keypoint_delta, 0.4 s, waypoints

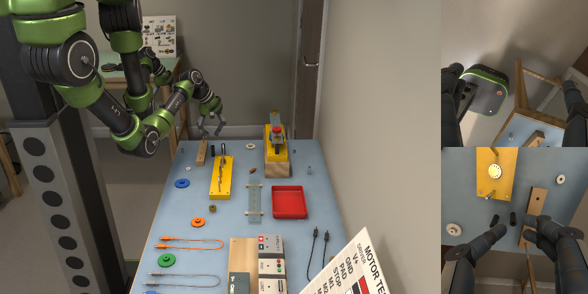R -73 725 1326, -3 100 1, -98 -2 -19, 20, tips 0 -19 146, 12 18 147, -12 18 146. L -296 737 1673, -1 100 0, 96 1 26, 126, tips 0 75 145, 12 -74 147, -12 -74 147. Base. Camera 851, -3 51 86, 100 5 0

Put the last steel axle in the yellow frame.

R462515588505499510502500489t500500500i500500500m500500500 L500500500 B500500500
